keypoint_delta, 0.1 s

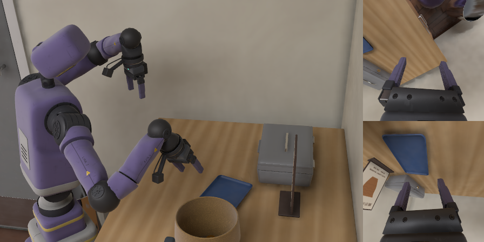R -23 826 1161, 42 88 24, -82 25 51, 55. L -188 703 1434, 0 100 0, -54 0 84, 68. Camera 950, -3 50 87, 100 6 0

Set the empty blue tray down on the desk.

R498485496511497494490503507 L500500500500500500500500500
